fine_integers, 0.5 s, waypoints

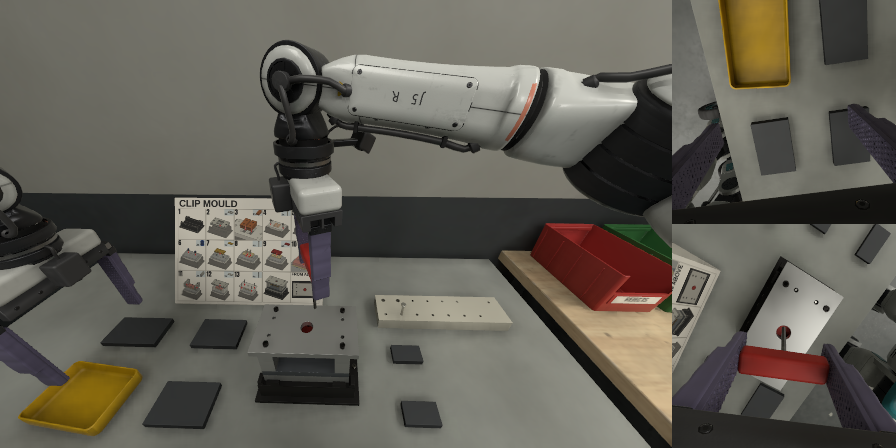R 431 34 275, 0 0 -100, -94 -35 0, 75. L 393 394 179, 0 0 -100, 100 -4 0, 128. Base. Camera 160 -1 527, 86 -1 -51, -1 -100 0
43148,3385,27512,25779,-17932,-41,7538,39330,39371,17880,22595,21771,9,12800,0,0,0

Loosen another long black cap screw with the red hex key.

42008,5892,27692,15031,-27549,-36,6540,39310,39371,17853,22590,21768,9,12800,-26,-9,1
